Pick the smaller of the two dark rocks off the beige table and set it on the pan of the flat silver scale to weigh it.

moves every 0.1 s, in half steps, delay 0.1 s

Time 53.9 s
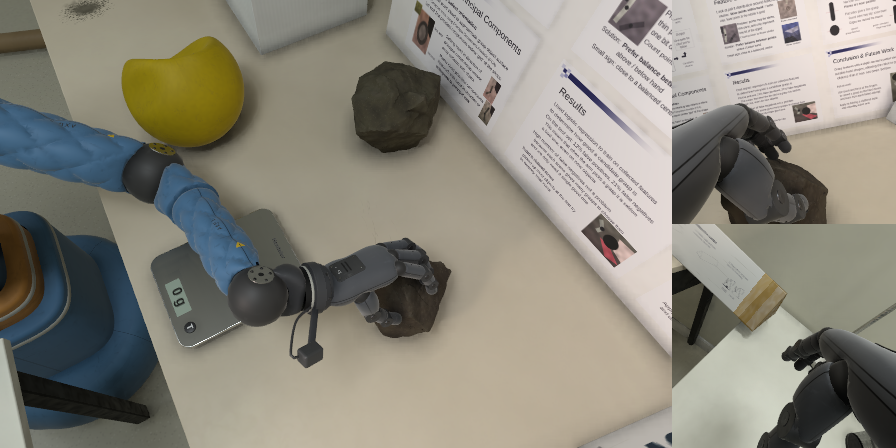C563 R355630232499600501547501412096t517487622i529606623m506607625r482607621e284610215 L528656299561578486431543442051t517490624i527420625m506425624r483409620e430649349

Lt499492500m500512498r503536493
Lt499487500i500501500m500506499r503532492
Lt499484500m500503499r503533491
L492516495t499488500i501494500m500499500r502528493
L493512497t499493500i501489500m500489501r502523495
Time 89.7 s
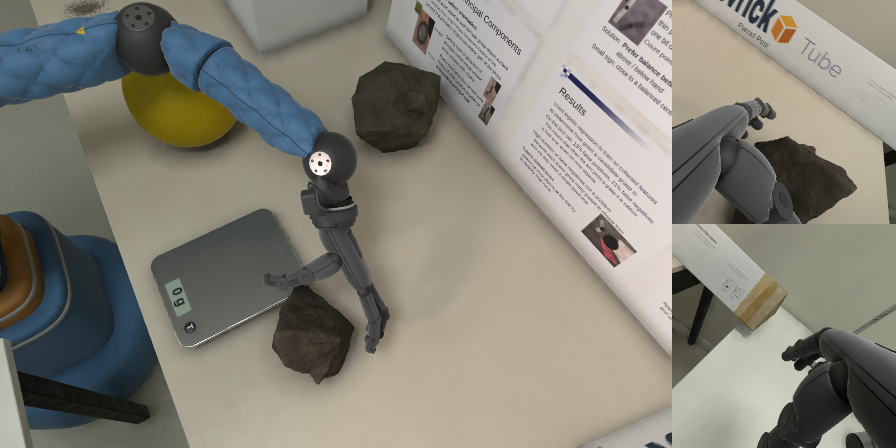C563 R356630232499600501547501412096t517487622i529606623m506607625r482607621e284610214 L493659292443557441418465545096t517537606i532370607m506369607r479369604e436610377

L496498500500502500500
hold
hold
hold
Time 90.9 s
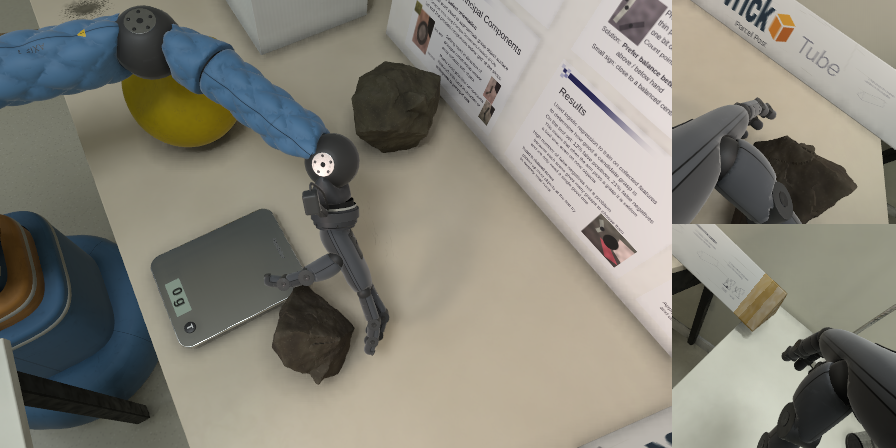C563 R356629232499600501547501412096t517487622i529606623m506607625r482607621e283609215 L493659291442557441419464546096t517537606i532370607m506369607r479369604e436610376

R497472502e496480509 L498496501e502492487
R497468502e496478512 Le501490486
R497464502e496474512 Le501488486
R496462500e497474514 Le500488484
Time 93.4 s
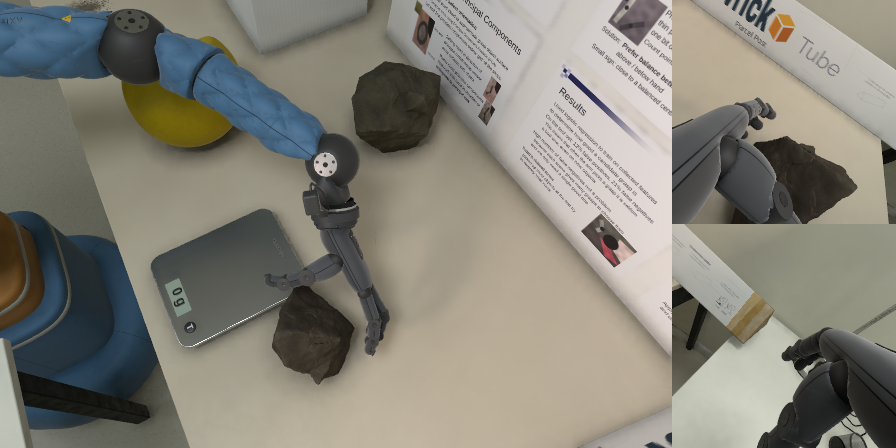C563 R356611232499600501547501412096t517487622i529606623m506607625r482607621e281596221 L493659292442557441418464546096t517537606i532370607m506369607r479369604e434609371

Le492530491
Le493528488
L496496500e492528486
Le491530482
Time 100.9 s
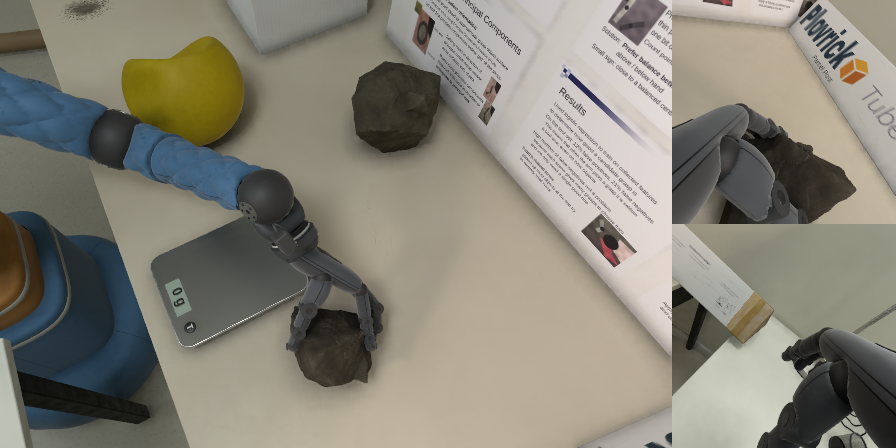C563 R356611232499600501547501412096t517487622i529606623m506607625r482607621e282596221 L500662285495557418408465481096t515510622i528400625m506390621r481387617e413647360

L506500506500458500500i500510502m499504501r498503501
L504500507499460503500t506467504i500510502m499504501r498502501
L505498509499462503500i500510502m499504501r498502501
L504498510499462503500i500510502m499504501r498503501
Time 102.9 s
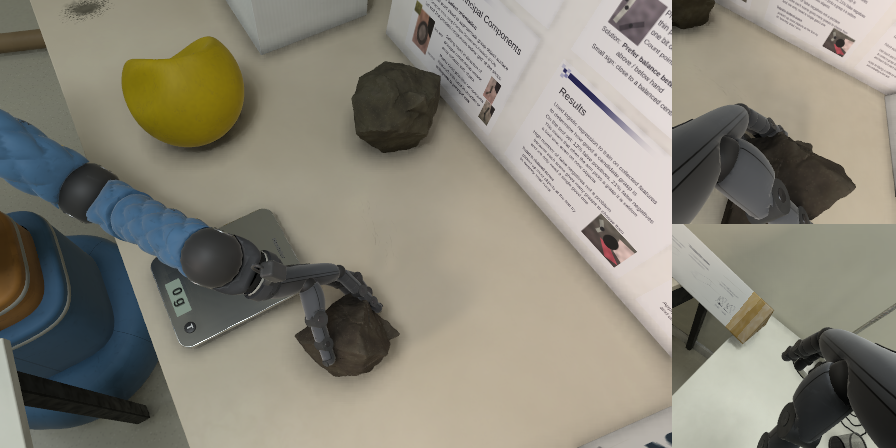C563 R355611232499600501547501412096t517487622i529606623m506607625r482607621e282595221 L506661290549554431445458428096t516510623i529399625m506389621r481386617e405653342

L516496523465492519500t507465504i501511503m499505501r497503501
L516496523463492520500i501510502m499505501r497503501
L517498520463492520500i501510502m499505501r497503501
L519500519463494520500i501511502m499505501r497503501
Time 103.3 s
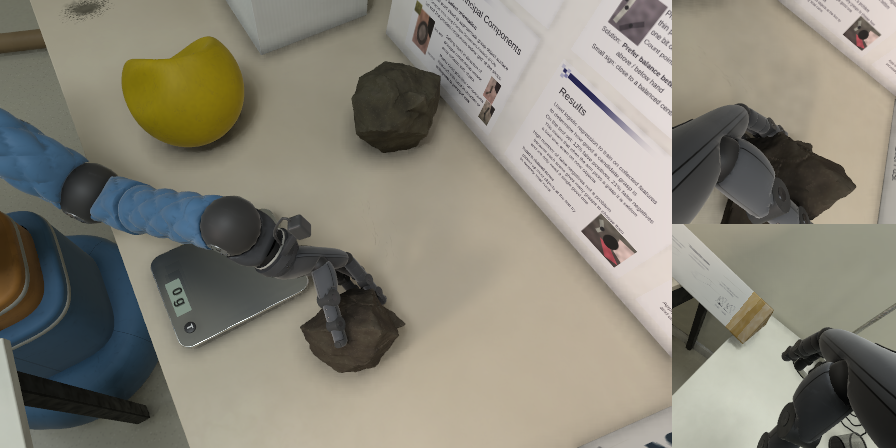C563 R355611232499600501547501412096t517487622i529606623m506607625r482607621e282596221 L509658294547542423455436438096t516509623i529399625m506389621r481386617e406652341

L518500517463494520500i501511503m499505501r497503501
L515500517462492519500i501511503m499505502r497503501
L515502517459492518500i501511502m499505501r497503501
L514504515458494516500i501511502m499506501r497504501
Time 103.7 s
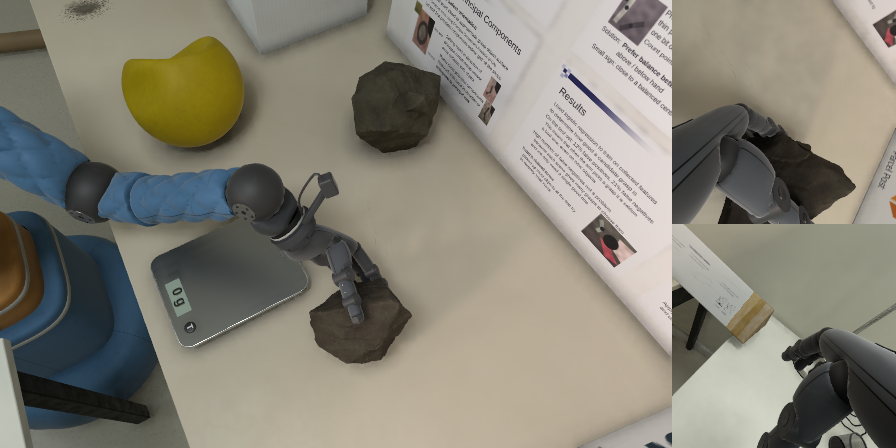C563 R355611232499600501547501412096t517487622i529606623m506607625r482607621e282596221 L513657299548528417467418454096t518508623i529398625m506388621r481385616e408650340

L515506512460494515500i501511503m499507502r497505502
L512506509462494514500t502469503i501512503m499508502r497505502
L513506506461494512500t501470502i501513503m499509502r497505502
R498498501 L513502506459492513500t500471502i501515503m499509502r497505502
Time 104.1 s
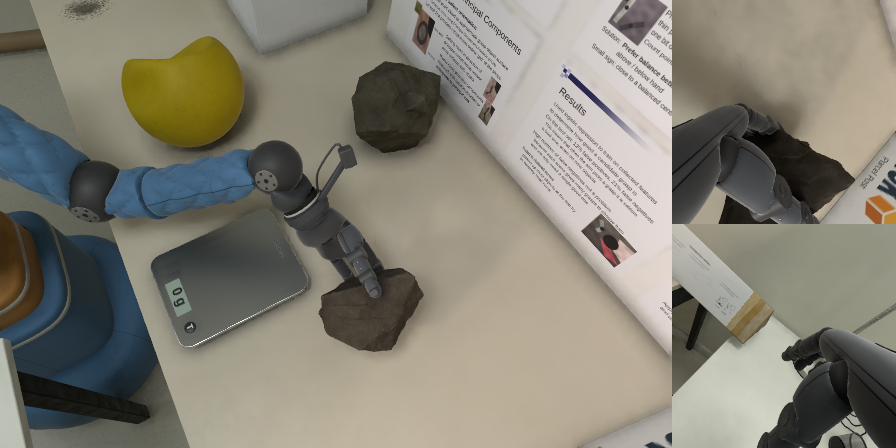C563 R356611232499600501547501412096t517487622i529606623m506607625r482607621e282596221 L516657303550511414478405476096t520506624i529396624m506386620r481384615e410648340

L510496508461492512500i501514503m499509502r497506502
L508488509461492510500t500473502i501514503m499510502r497507502
L508480509461492510500t500475502i501515504m499511503r498508503
L509470511460492508500t500476502i501516504m499512503r498508503
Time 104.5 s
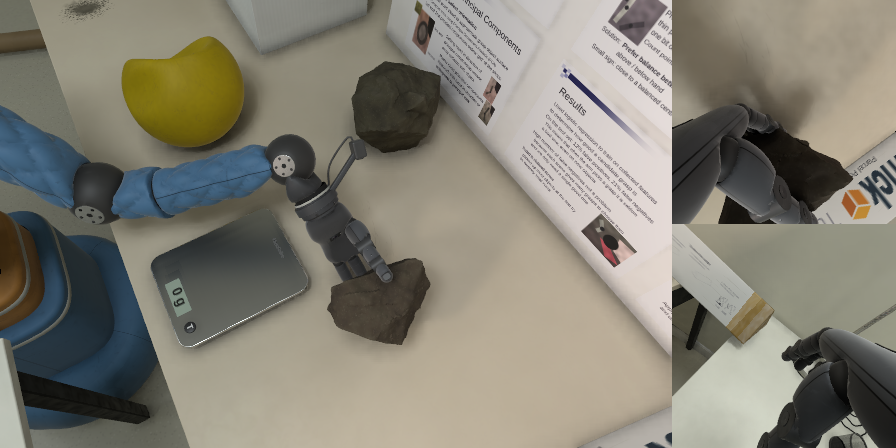C563 R356611232499600501547501412096t517487622i529606623m506607625r482607621e282596221 L518659305554493416489401501096t518502625i529395624m506384619r481381614e411648338

L510462513461492505500i501518505m499513503r498509503
L510460513465492505500t501477501i499520505r500506503
L507458507471494506500
L504462507477496505500
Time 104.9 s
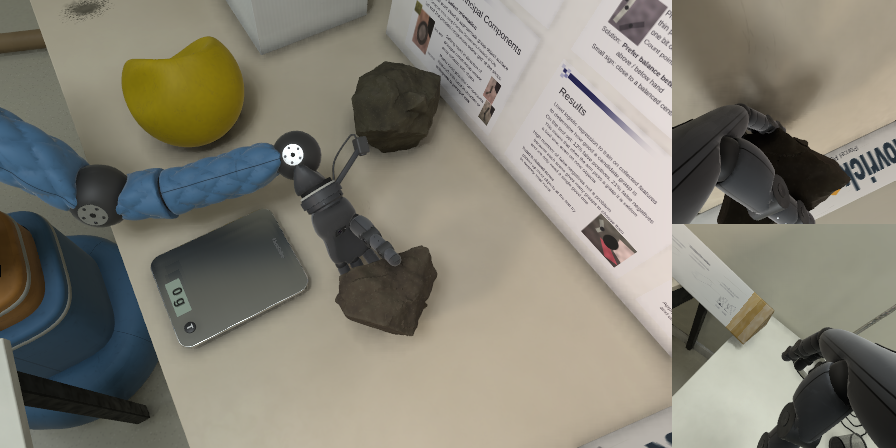C563 R356611232499600501547501412096t517487622i529606623m506607625r482607621e281596221 L521654307559476423494403525095t516500625i529393623m506383619r481379613e412646337

L500468504483498503500
L499474503489498502500
L497480499493500500500
hold
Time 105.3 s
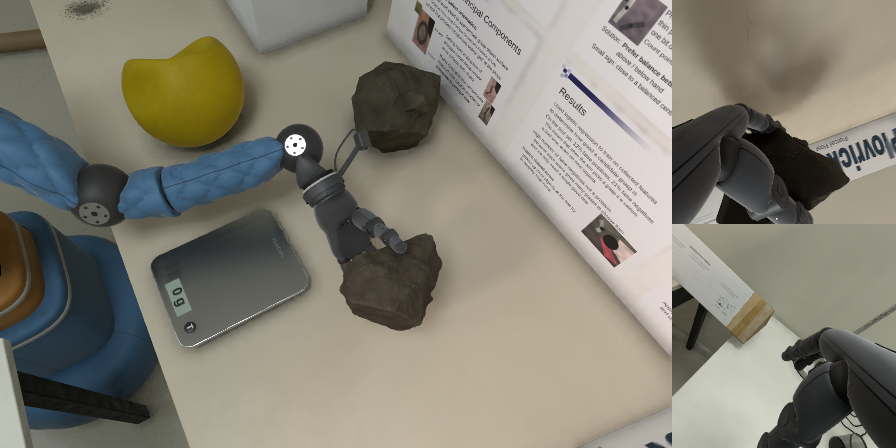C563 R356611232499600501547501412096t517487622i529606623m506607625r482607621e281596221 L522650308561471426495406533095t515499625i529393623m506382619r481379613e413645336

hold
hold
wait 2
L497484499
L494482499
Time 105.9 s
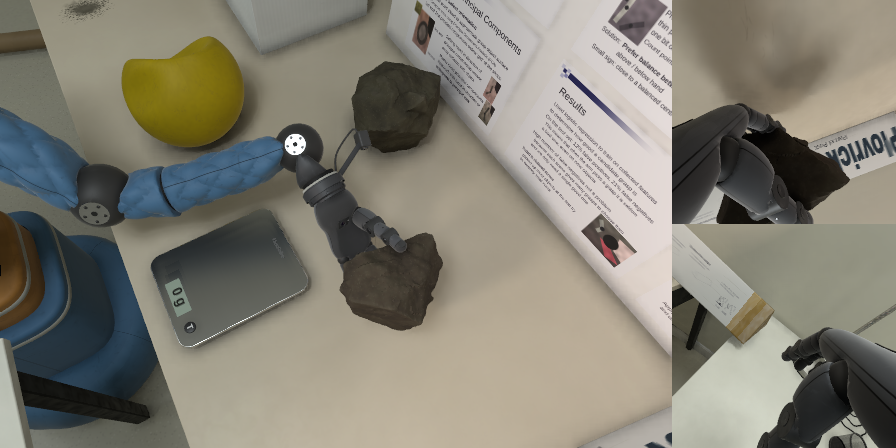C563 R356611232499600501547501412096t517487622i529606623m506607625r482607621e281596221 L522650308561471426495406533095t515499625i529393623m506382619r481379613e413645337

hold
hold
L497488499
hold
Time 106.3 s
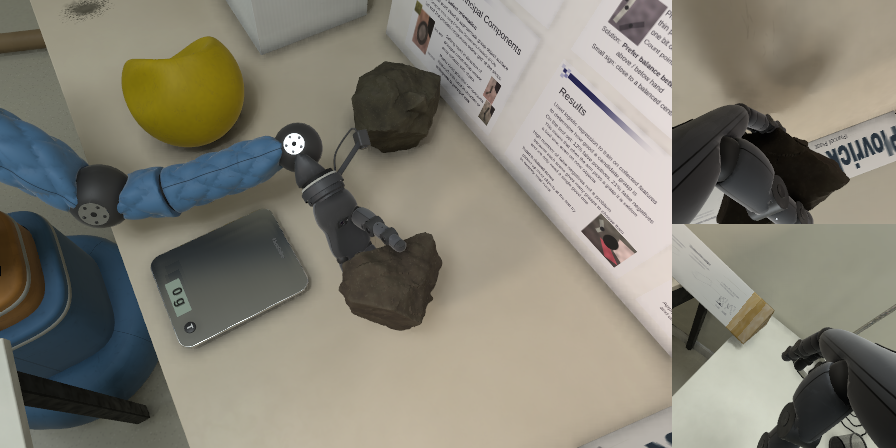C563 R356611232499600501547501412096t517487622i529606623m506607625r482607621e281596221 L521650308561471426495406533095t515499625i529393623m506382619r481379613e413645336

L498486501e505490490
Le511476465
Le513464445
Le517454443
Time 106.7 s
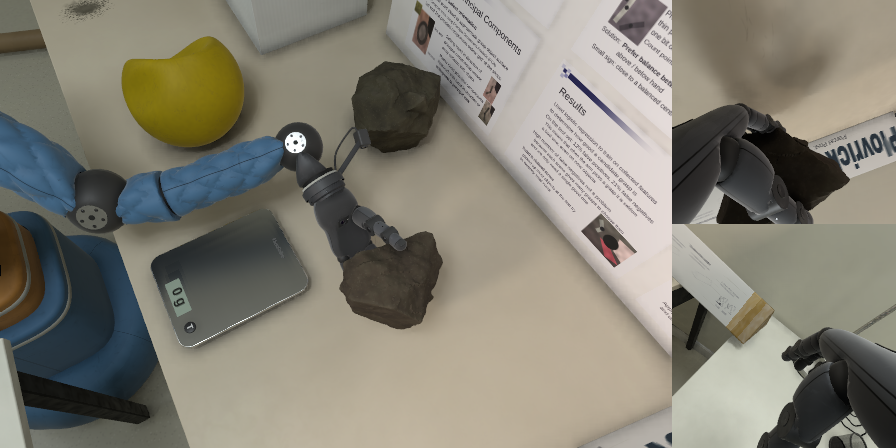C563 R356611232499600501547501412096t517487622i529606623m506607625r482607621e281596221 L522650308561471426495406533095t515499625i529393623m506382619r481379613e414643332

Le524438432
L496484493493500500500e523438446
Le523442460
Le525438468
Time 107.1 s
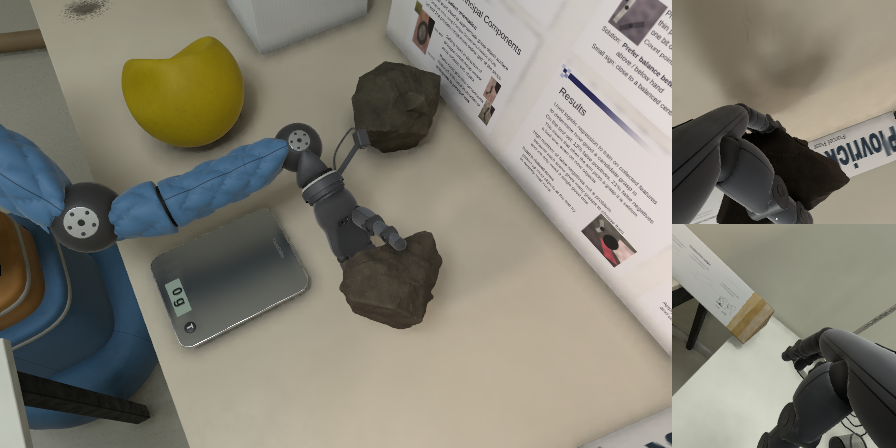C563 R356611232499600501547501412096t517487622i529606623m506607625r482607621e281596221 L522650309561470427494406534095t515499625i529393623m506382619r481379613e418631320

L498484497e528436476
Le527434483
Le527432490
Le527432498
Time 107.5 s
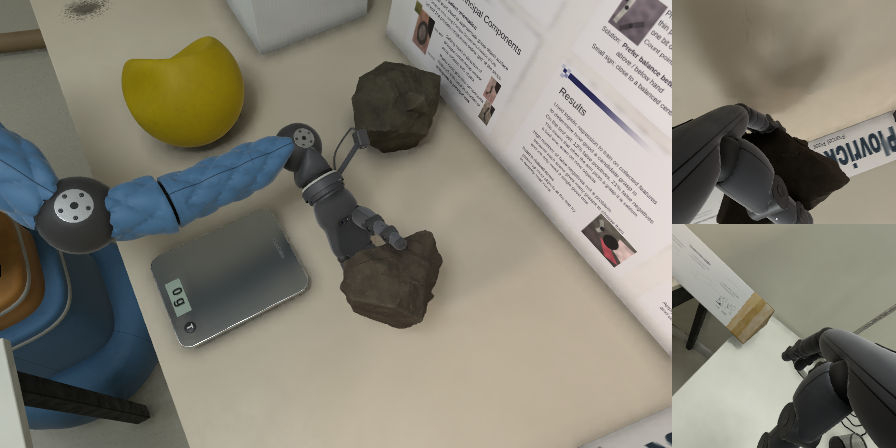C563 R356611232499600501547501412096t517487622i529606623m506607625r482607621e281596221 L522650309561470427494406534095t515499625i529393623m506382619r481379613e423617315

Le528432504
Le528434511
L497484495e526436519
L489482497497500502500e514454508
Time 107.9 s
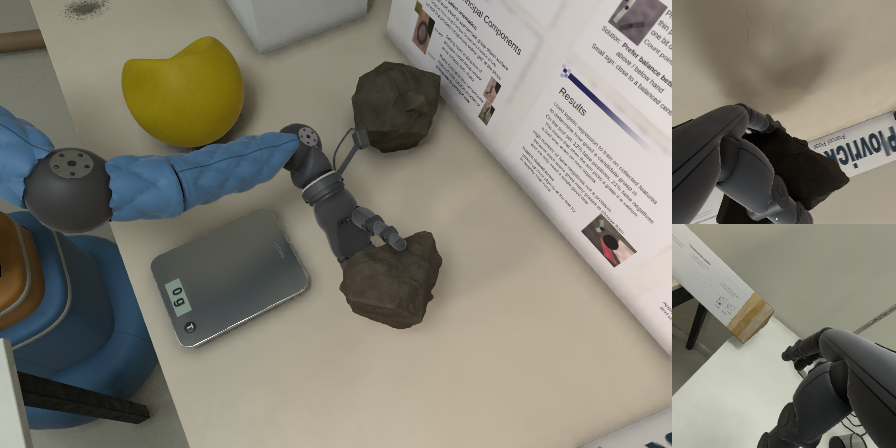C563 R356611232499600501547501412096t517487622i529606623m506607625r482607621e281596221 L522650309561470427494406534095t515499625i529393623m506382619r481379613e428603317

L476482503498498501500e497480488
L467486508498494501500e488490477
L462484511497492499500e487488475
L458484516497492499500e486488473
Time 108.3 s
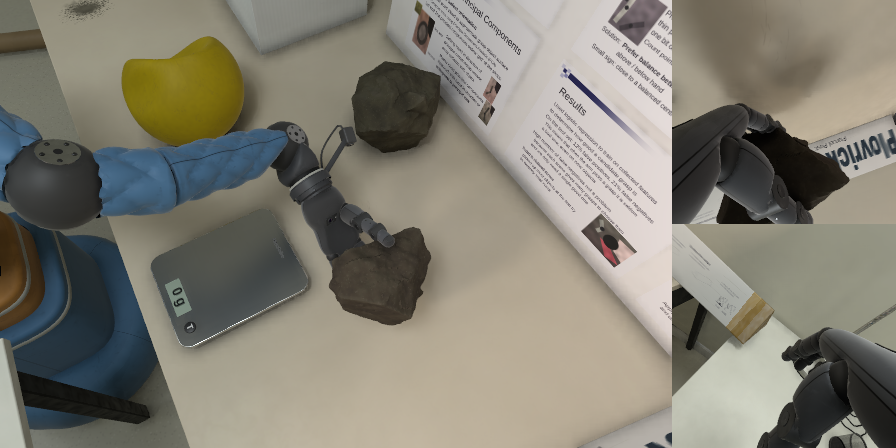C563 R356611232499600501547501412096t517487622i529606623m506607625r482607621e281595221 L516650311565471429493406532095t515499625i529393623m506382619r481379613e426599312

L455486518498490501500e486488473
L452486518499490498500e483486473
L449484517499490498500e484486474
L446486519499488498500e482486474
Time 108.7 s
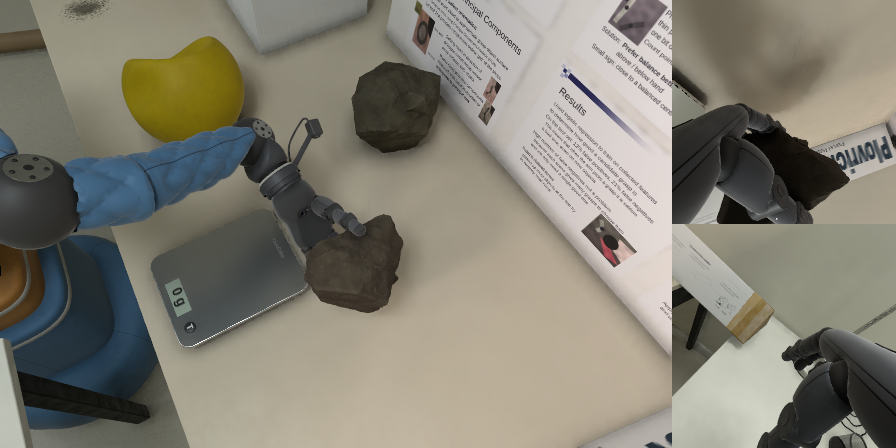C563 R356611232499600501547501412096t517487622i529606623m506607625r482607621e281596221 L506649315570473434491405530095t515499625i529393623m506382619r481379613e422596305

L445486522499486498500e483488475
L445486525497488499500e485490479
L446488526497488499500e488490484
L446486523499488498500e485490483
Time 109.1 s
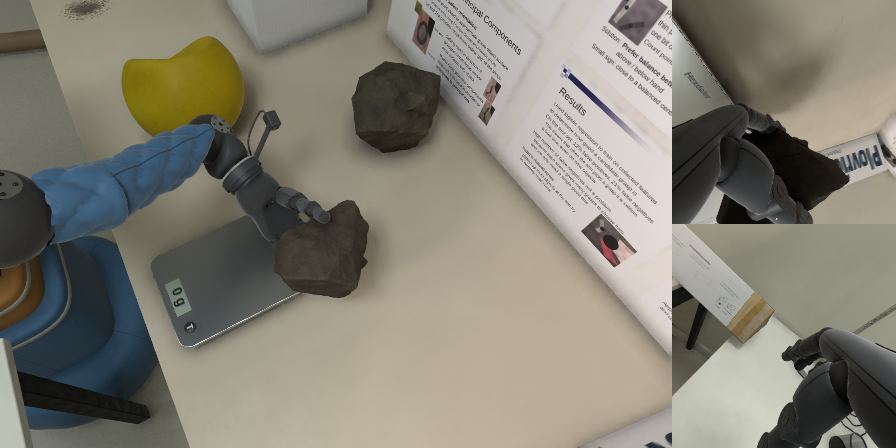C563 R356611232499600501547501412096t517487622i529606623m506607625r482607621e281596221 L494649321576474441488404527095t515499625i529393623m506382619r481379613e418594300

L446486523499486498500e484488482
L445486525499486498500e486492485
L444488527499488498500e488494488
L447486528499488498500e495486496
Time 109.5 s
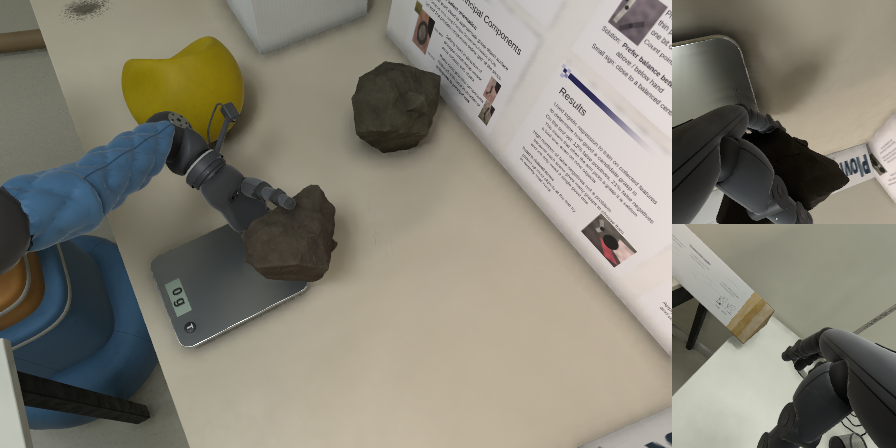C563 R356611232499600501547501412096t517487622i529606623m506607625r482607621e281596221 L482649327582475448485404523095t515499625i529393623m506382619r481379613e415592296

L450486526499488498500e499480498
L454486524499488498500e499488498
L456488524499490498500e499496498
L461490524499490498500
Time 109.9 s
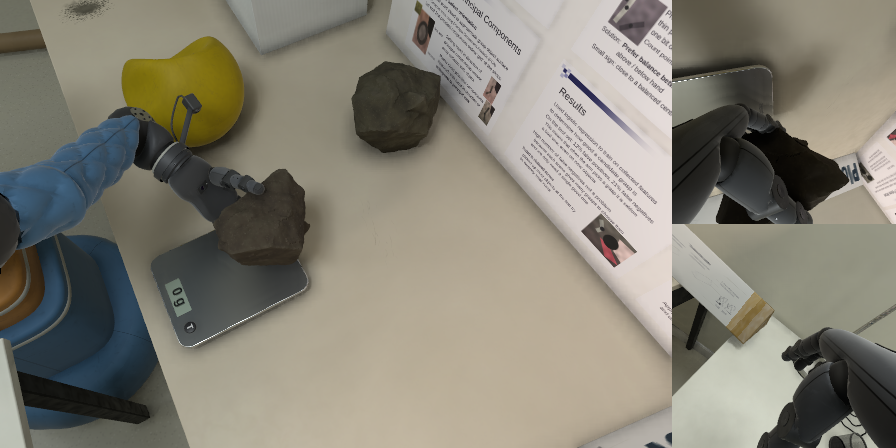C563 R356611232499600501547501412096t517487622i529606623m506607625r482607621e281596221 L472649333586476455484403519095t515499625i529393623m506382619r481379613e414590295

L464488522499492498500
L467490518499492498500
L469490514499492498500
L478490511
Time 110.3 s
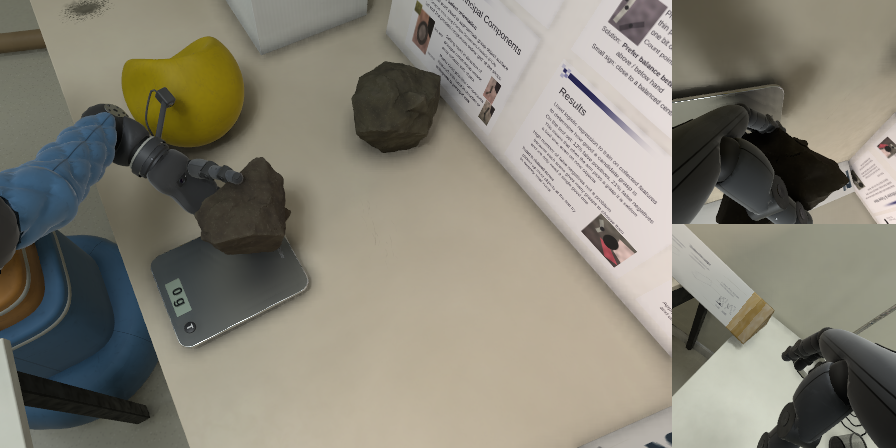C563 R356611232499600501547501412096t517487622i529606623m506607625r482607621e281596221 L465649337589477460483403516095t515499625i529393623m506382619r481379613e414591295

L490490506
hold
hold
L497488499496500498500
hold
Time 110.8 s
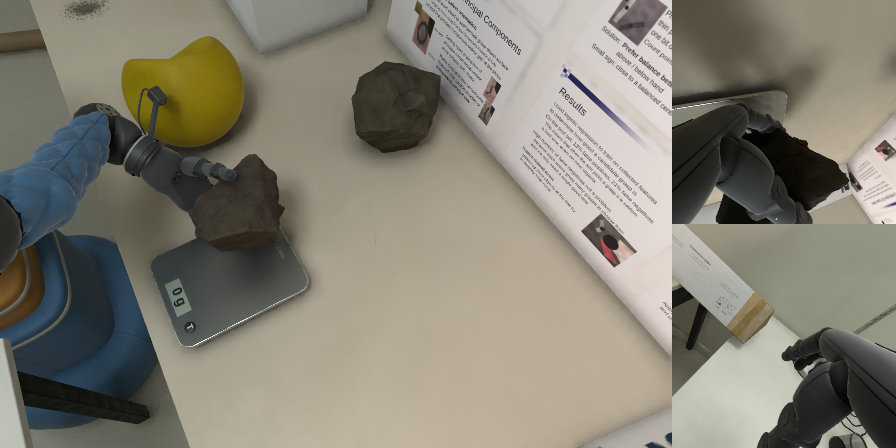C563 R356611232499600501547501412096t517487622i529606623m506607625r482607621e281596221 L464649338589477460482403516095t515499625i529393623m506382619r481379613e414592295

L499490498498502497500
L506494499506510499500
L510496496514520501500
L513494494519524500500e492522495
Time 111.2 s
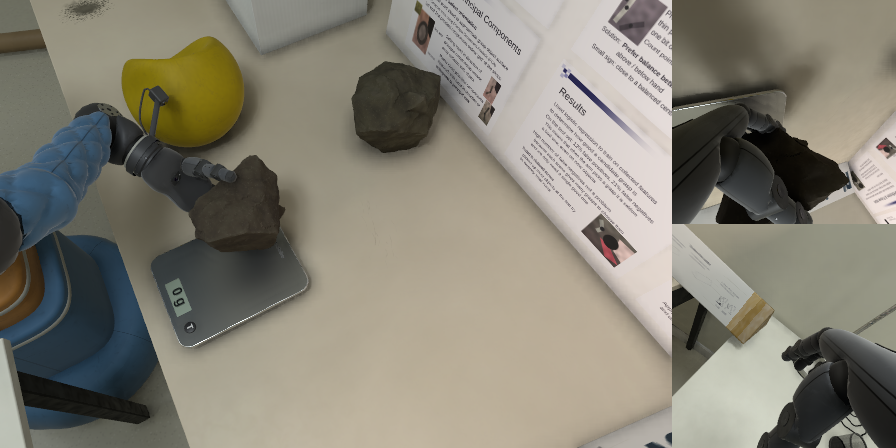C563 R356611232499600501547501412096t517487622i529606623m506607625r482607621e281596221 L465650337587479455483402512095t515499625i529393623m506382619r481379613e413595295

L515494493521524499500e495516496
L515492493520522497500e501504502
L512492493518522498500e509492506
L511490495518522496500e512488509
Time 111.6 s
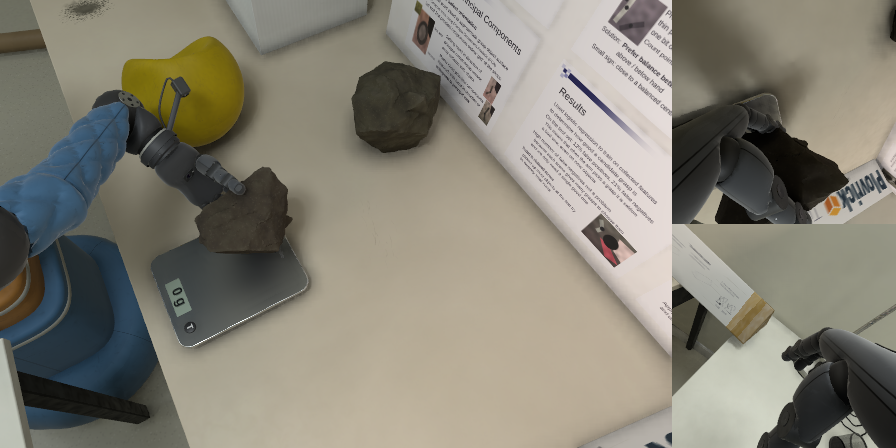C563 R356611232499600501547501412096t517487622i529606623m506607625r482607621e281596221 L468651335577489437484401498095t514499625i529393623m506382619r481378613e413597295

L510490496518524496500e510494508
L506490494518524496500e504498502
L502490492519524493500e502494499
L500488488519522493500e502486499
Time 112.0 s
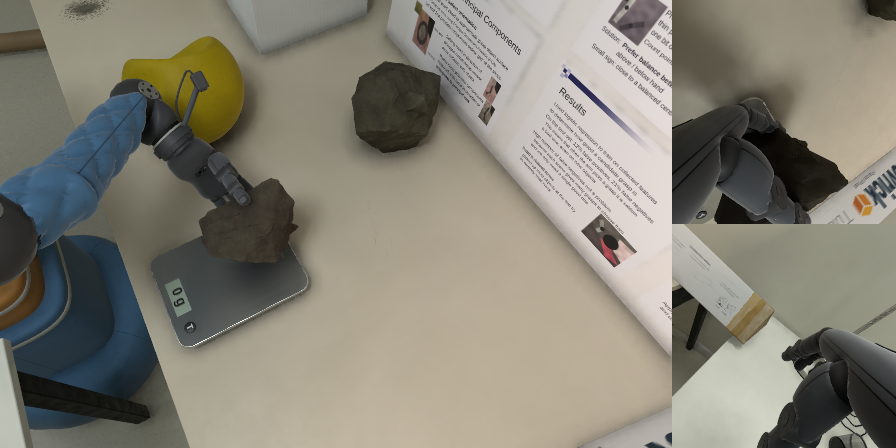C563 R356611232499600501547501412096t517487622i529606623m506607625r482607621e281596221 L470652333564499423480403484094t513499625i529393623m506382619r480378613e415597296

L500484488517522494500e503480501
L498484489518524491500e503480501
L498486492518524491500e506478501
L495486491517524490500e502486499
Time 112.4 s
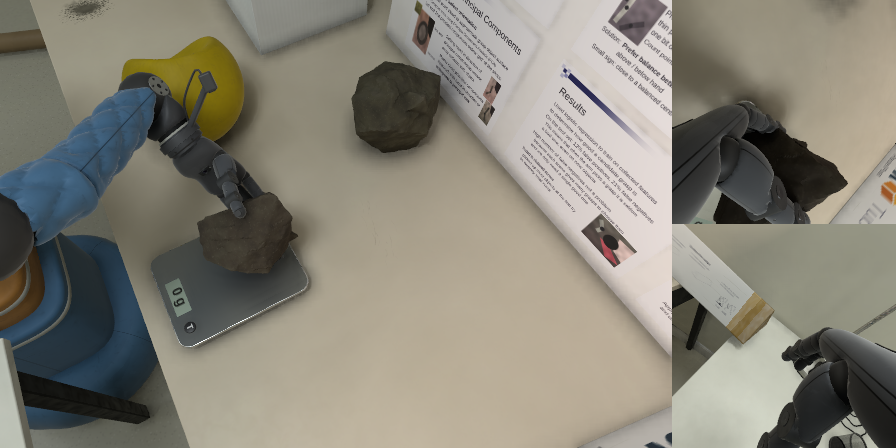C563 R356611232499600501547501412096t517487622i529606623m506607625r482607621e281596221 L470651330549510413470408473094t512499625i529394623m506382619r480378613e415593297

L494486490517524490500e496494493
L491488489517524490500e496490493
L491488489516522488500e499486498
L490490492515522486500e500486500
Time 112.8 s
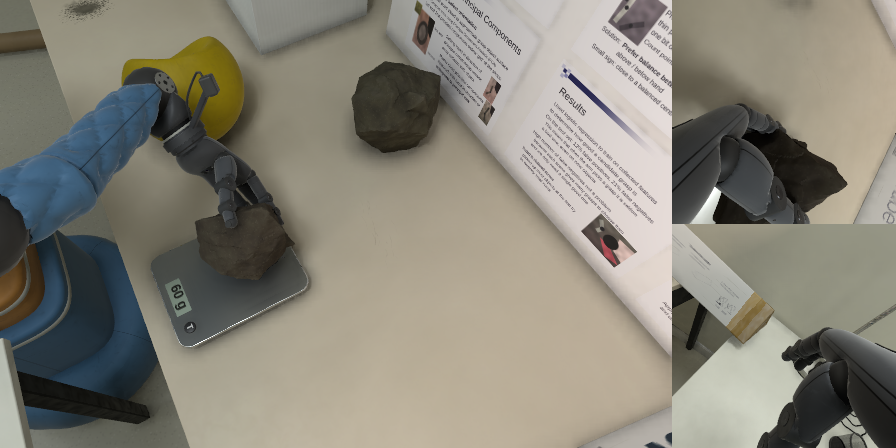C563 R356611232499600501547501412096t517487622i529606623m506607625r482607621e281596221 L469651327534520408457416466094t512499624i529394623m506382619r480378613e415592296

L489490493515522486500e502480499
L484490493515518486500e498476497
L484490493515512486500e491476489
L482492490517504485500e476484477
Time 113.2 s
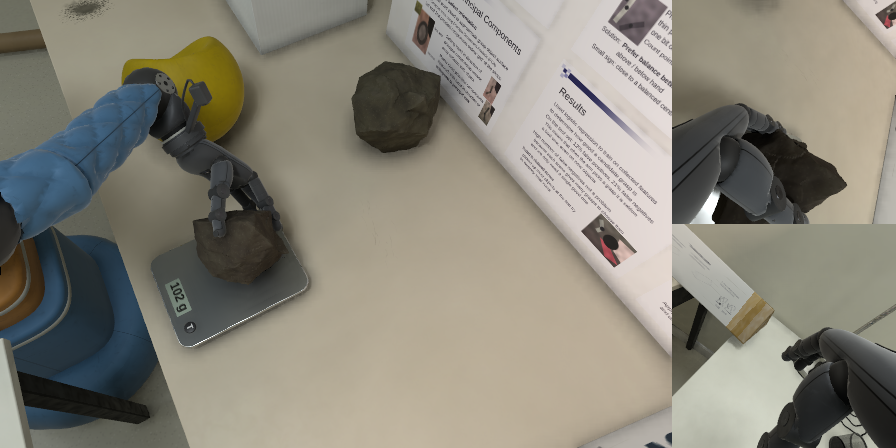C563 R356611232499600501547501412096t517487622i529606623m506607625r482607621e281596221 L466651325523529407443426463094t511499624i529395624m506383619r480378613e414588295

L481496488517500482500e463500466
L481498484519500481500e453510461
L479498485521500480500e448512461
L479498485521500480500e449512466
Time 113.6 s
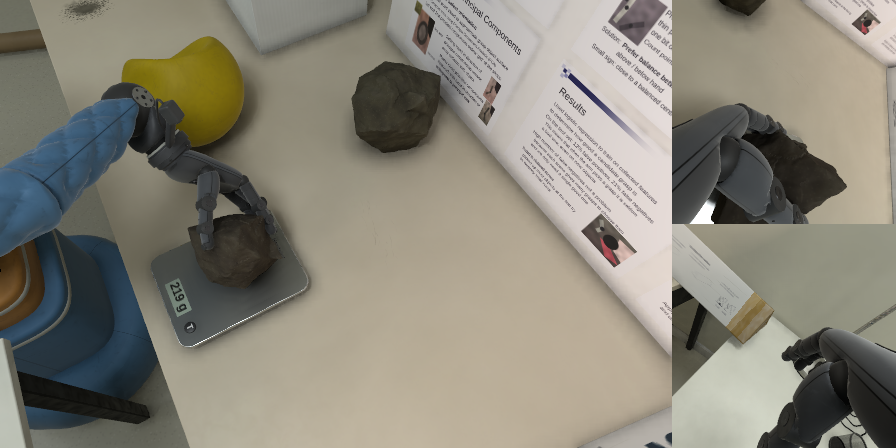C563 R356611232499600501547501412096t517487622i529606623m506607625r482607621e281595221 L463653322527540412433442453094t511500624i529396624m506383620r481378613e405590287

L480498486517500482500e461496475
L484496489514500484500e471488483
L489492493512500488500e477486486
L490492495508500490500t507476503m500510503e485486491
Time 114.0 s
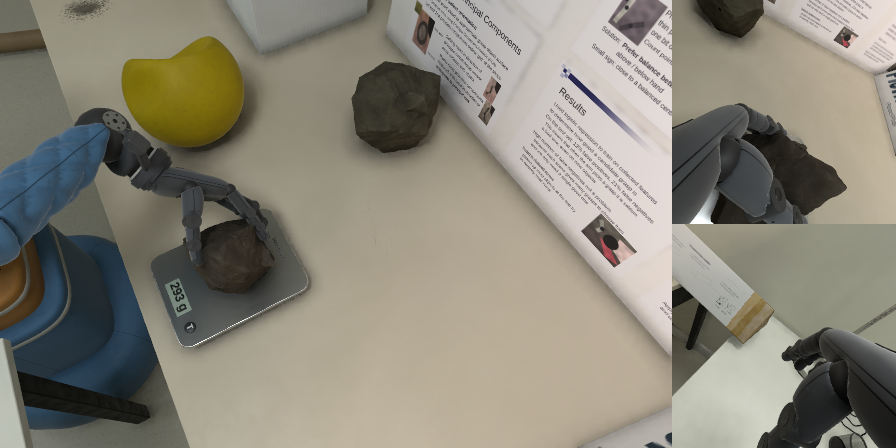C563 R356611232499600501547501412096t517487622i529606623m506607625r482607621e282596221 L460655318533547418426458447093t510500624i529397624m506385620r481378613e397590282

L492492498506500494500e492486495
L493492500i499513503r500508503e496488498
Le497494499
Le497496499
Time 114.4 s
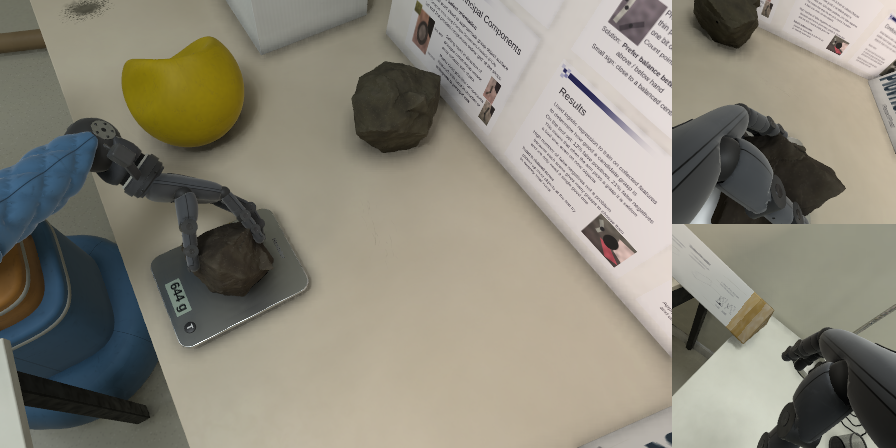C563 R356611232499600501547501412096t517487622i529606623m506607625r482607621e282596221 L460655318535549420425464445093t511501624i529399625m506386621r481378613e396588282

Le497496499
Le499494498
hold
L497490502498500501500
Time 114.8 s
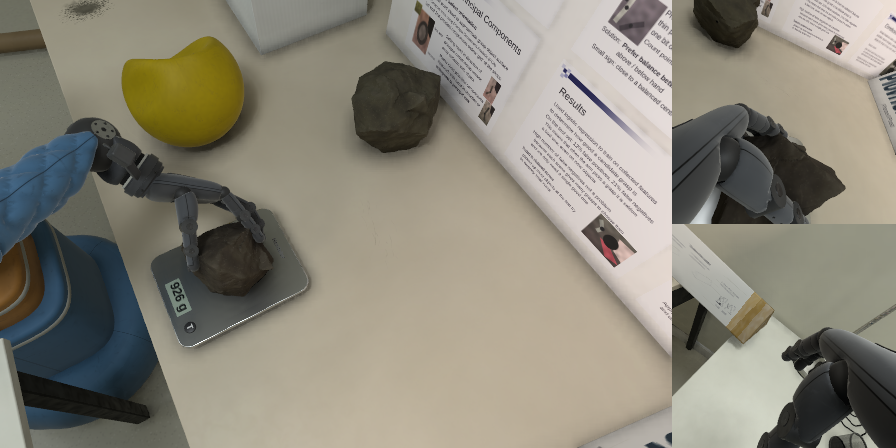C563 R356611232499600501547501412096t517487622i529606623m506607625r482607621e282596221 L460655318534549420425464445093t511502624i529398625m506386621r481378613e396588282

hold
hold
hold
L495490503498500501500
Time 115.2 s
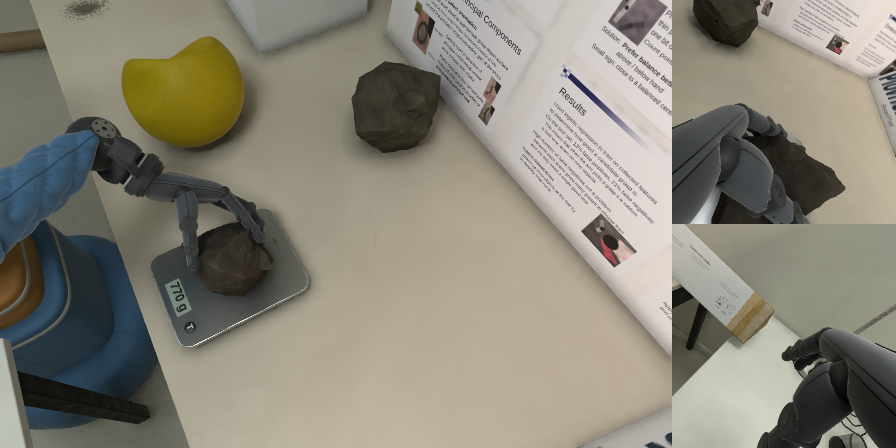C563 R356611232499600501547501412096t517487622i529606623m506607625r482607621e282596221 L460655318534549420425463446092t511501624i529399625m506386621r480378613e397588282

Li500512503m500507502r500508503
L497490502
hold
L497498499502500499500t505478502i500511503m500507501r500507503
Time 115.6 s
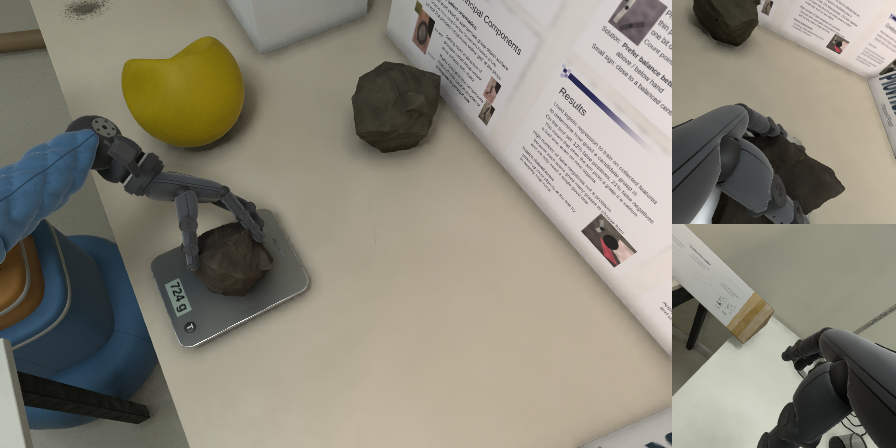C563 R356611232499600501547501412096t517487622i529606623m506607625r482607621e282596221 L459654318534548419425462446092t511501625i529398625m506386621r480378612e397588282

L497498499t502490502i500505502m500503501r500503501
Lt499500500i500499500m500499500r500499500
Lt499501500m500498499r500498499
Lt500501500i500498499m500498498r500498499
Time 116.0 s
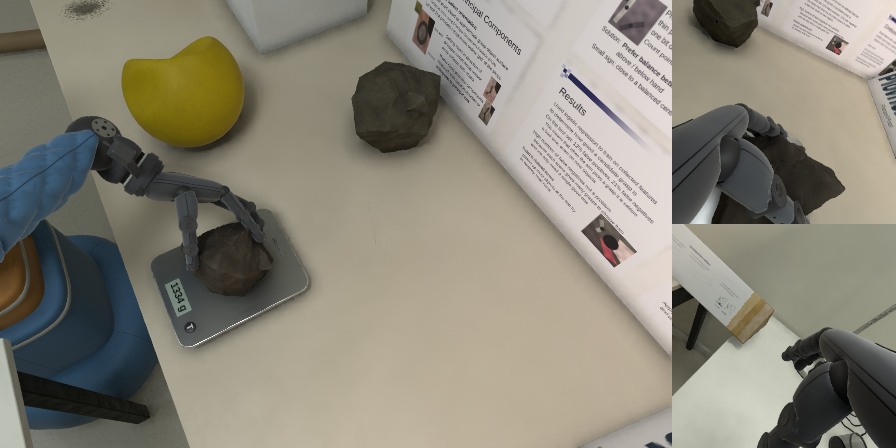C563 R356611232499600501547501412096t517487622i529606623m506607625r482607621e282596221 L460654318534548419425463446095t511503624i529397625m506385621r480377612e397588282

Lt501501500i500498499m500497498r500498498
Lt501503499i500496498m500496497r500497497
Lt502515494i501489495m500492494r499494494
Lt503522491i501489493m500491492r499494494
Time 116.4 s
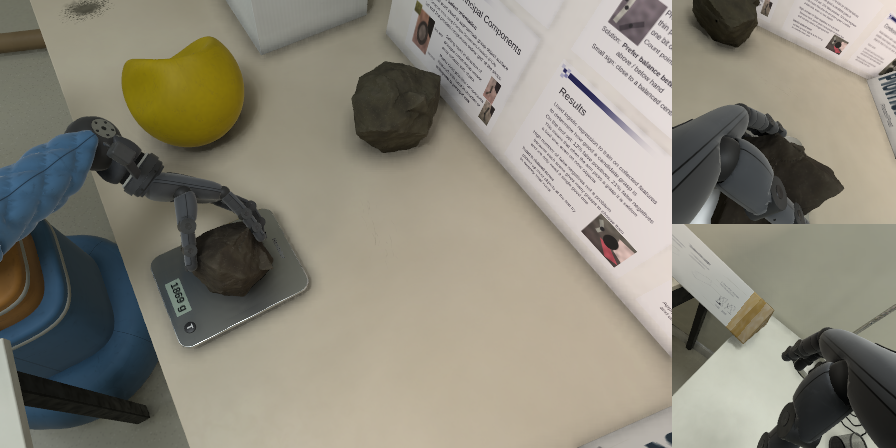C563 R356611232499600501547501412096t517487622i529606623m506607625r482607621e282596221 L459654318534549420425463446096t512505624i529394623m506381618r480374609e397588282

Lt504523489i502483489m500489491
Lt503520487i502486489r500499498
Li502487490
Lt500515490
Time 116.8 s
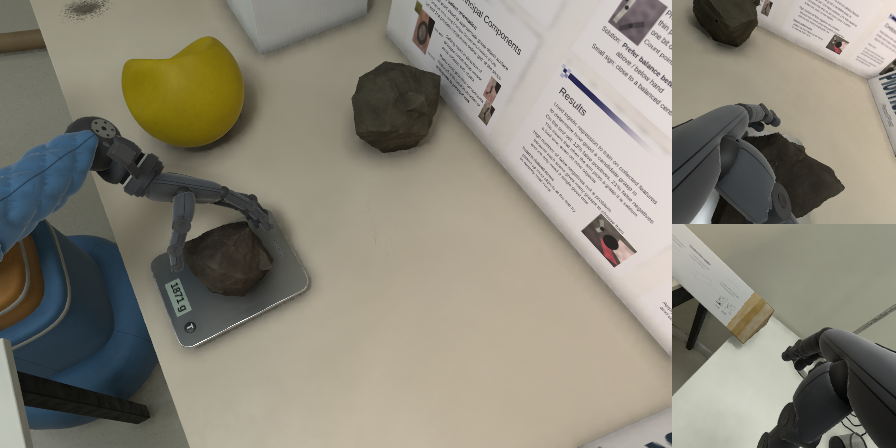C563 R356611232499600501547501412096t517487622i529606623m506607625r482607621e282596221 L459654318534549420425463446096t517520617i531375611m506370608r479369604e397588282

hold
hold
hold
hold
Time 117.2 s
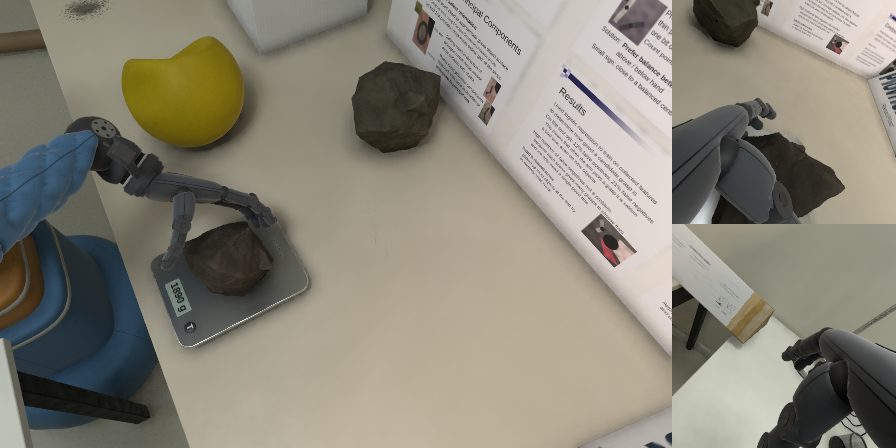C563 R356611232499600501547501412096t517487622i529606623m506607625r482607621e282596221 L459655318534549420425463446096t516537607i532370607m506369608r479369604e397588282

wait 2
L498494501
L501492502502498499500e501482502
L502486503e508468505
L503476505502500499500e510466508
L504468510e507468507
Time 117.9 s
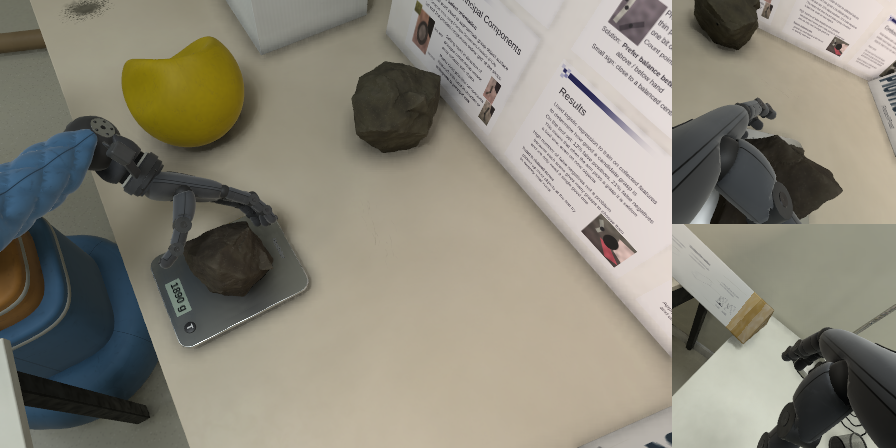C563 R356611232499600501547501412096t517487622i529606623m506607625r482607621e282596221 L460653318535549420425464445096t516537607i532370607m506369608r479369604e398583283

L507460512e507466507
L509452515
L509446518
L510436520
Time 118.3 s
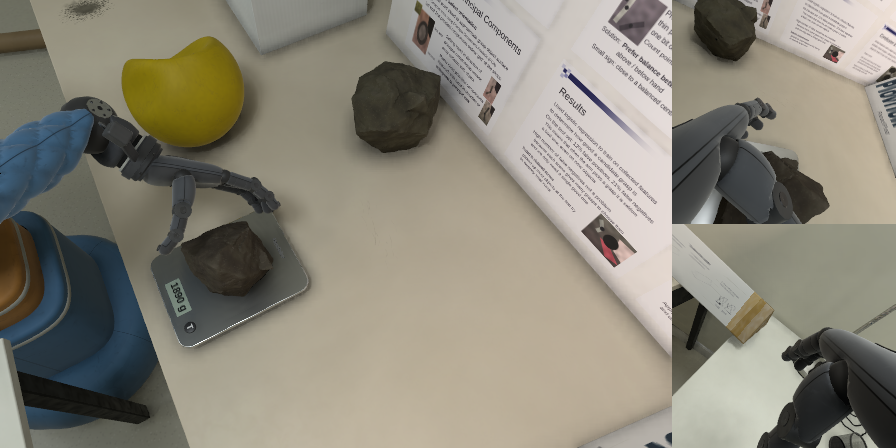C563 R356611232499600501547501412096t517487622i529606623m506607625r482607621e282596221 L462644321535550421425464444096t516537607i532370607m506369608r479369604e400575285

L514428522
L514424522
L511426522
L511432522e496450517
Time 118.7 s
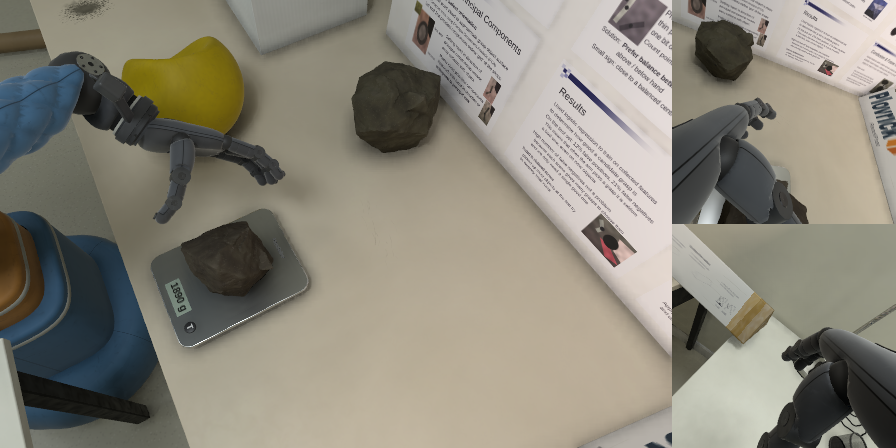C563 R356611232499600501547501412096t517487622i529606623m506607625r482607621e282596221 L465629325535550421425464444096t516537607i532370607m506369608r479369604e400565288

L513436518
L509440515
L504446514
L505456511
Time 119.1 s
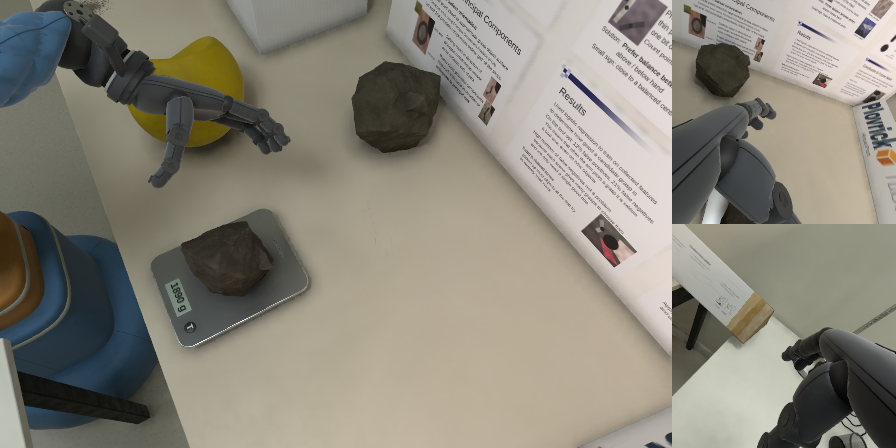C563 R356611232499600501547501412096t517487622i529606623m506607625r482607621e282596221 L468616329535550421425464444096t517537607i532370607m506369608r479369604e400556292

L506464510
L504476507
hold
hold
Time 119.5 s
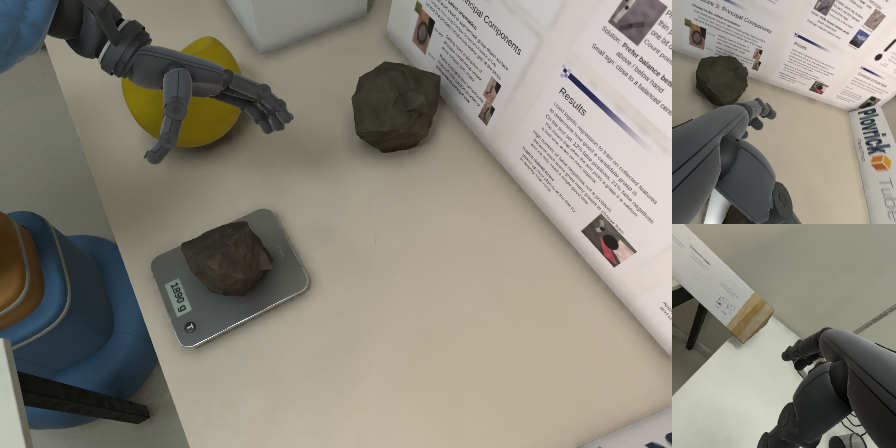C563 R356611232499600501547501412096t517487622i529606623m506607625r482607621e282596221 L469610331535550421425464445096t517537607i532370607m506369608r479369604e399553293

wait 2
L497498502
L497500502
L498502501
hold
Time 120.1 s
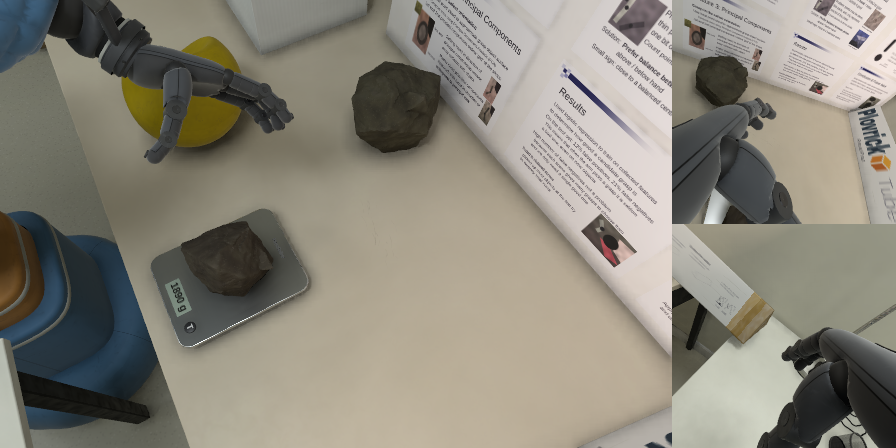C563 R356611232499600501547501412096t517487622i529606623m506607625r482607621e282596221 L469611331535550421425464445096t517537607i532370607m506369608r479369604e399554293

hold
hold
hold
hold
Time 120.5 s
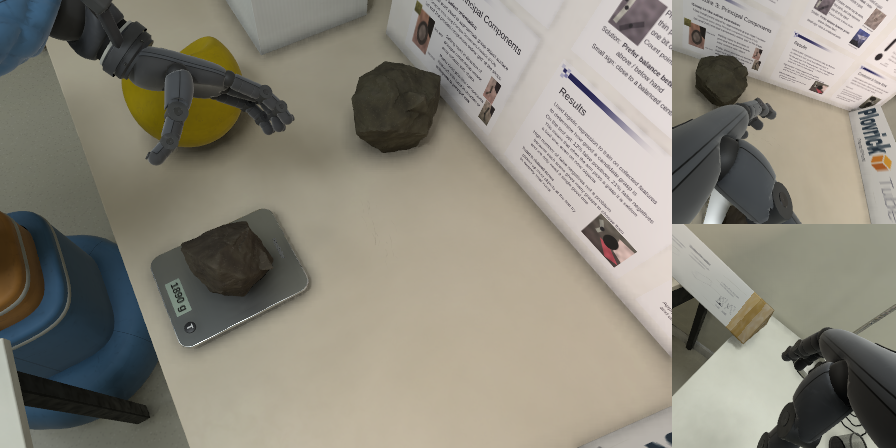C563 R356611232499600501547501412096t517487622i529606623m506607625r482607621e282596221 L470611331535550421425464445096t517537607i532370607m506369608r479369604e400554293

hold
hold
hold
hold
